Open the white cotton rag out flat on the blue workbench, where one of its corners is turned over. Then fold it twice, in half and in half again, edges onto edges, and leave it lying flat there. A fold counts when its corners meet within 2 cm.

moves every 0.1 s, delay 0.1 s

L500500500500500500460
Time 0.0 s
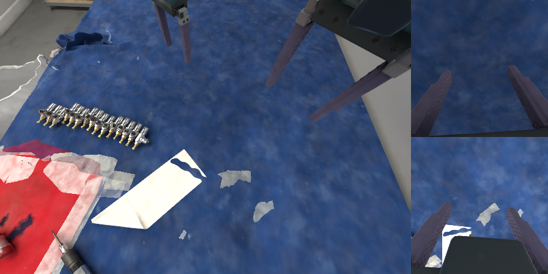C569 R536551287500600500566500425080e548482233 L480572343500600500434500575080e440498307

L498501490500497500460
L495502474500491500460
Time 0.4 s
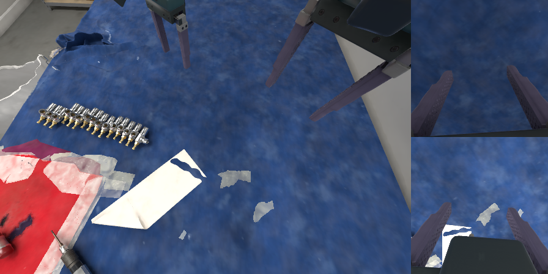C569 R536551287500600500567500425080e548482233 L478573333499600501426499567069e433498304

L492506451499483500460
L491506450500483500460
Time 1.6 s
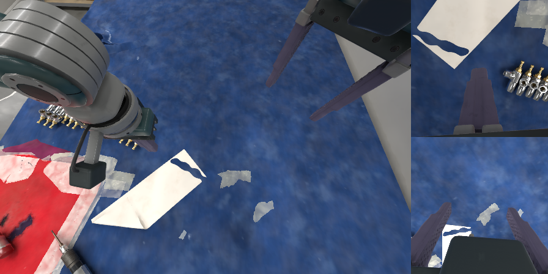C569 R536551287500600500567500425080e548482234 L467583272497600499400497499000e416507276

L493511457500482501500
L493511459500482501500
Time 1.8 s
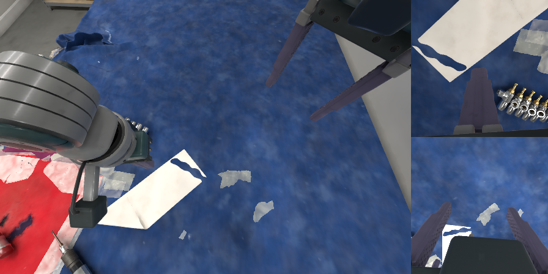C569 R536551287500600500567500425080e548482233 L465586260496600498402496482000e415509264

L493511462500482500500
L493511464500482500500
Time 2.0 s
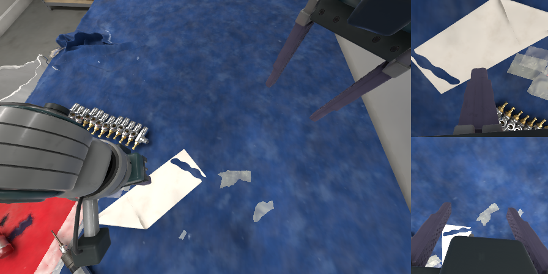C569 R536551287500600500567500425080e548482234 L464587254496600498404496472000e415509260

L494512466500482501500e501497473
L495512469500483501500
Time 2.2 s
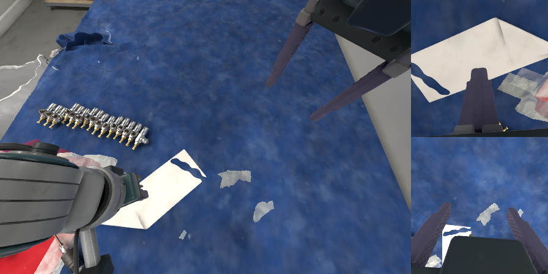C569 R536551287500600500567500425080e548482234 L463590246496600498409496459000e414508253

L495512473500483500500
L495511476500483500500
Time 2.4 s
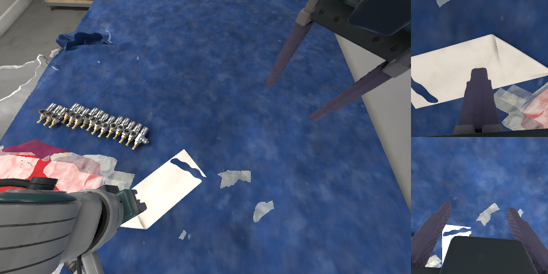C569 R536551287500600500567500425080e548482233 L462593238496600497417495445000e415507245

L497508484500488501500
L500503493499495500500
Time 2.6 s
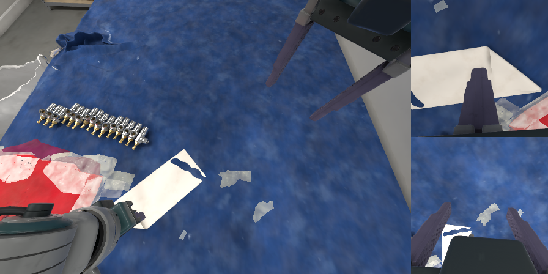C569 R536551287500600500567500425080e548482234 L461595235496600497422495438000e416506242

hold
L499500501500500500500
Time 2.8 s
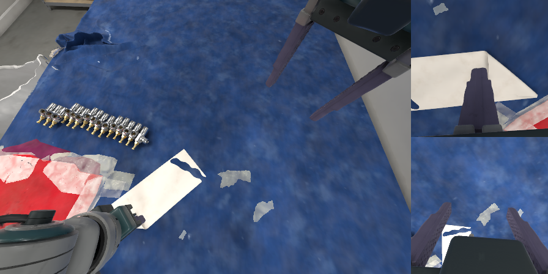C569 R536551287500600500567500425080e548482234 L461595234496600496424495436000e416506241

hold
hold
L502506500499500501500
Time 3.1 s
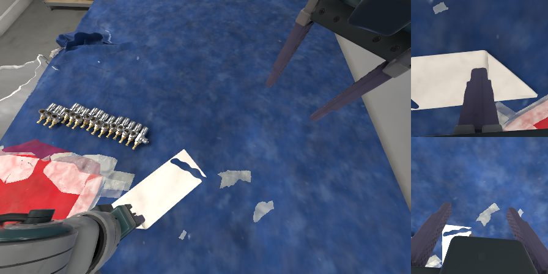C569 R536551287500600500567500425080e548482233 L461595234496600497424495436000e416506241

L504516499498500502500
L504520499498500502500
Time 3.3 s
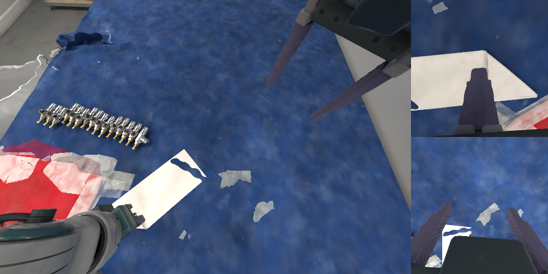C569 R536551287500600500567500425080e548482233 L461597234495600496424493436000e419508241

L502519499499500501514
L501516500500500500508
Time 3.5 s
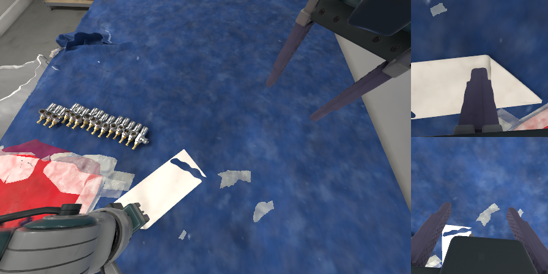C569 R536551287500600500567500425080e548482233 L462601234494600495424492436000e420509241

L501512499500500500527
L499507498
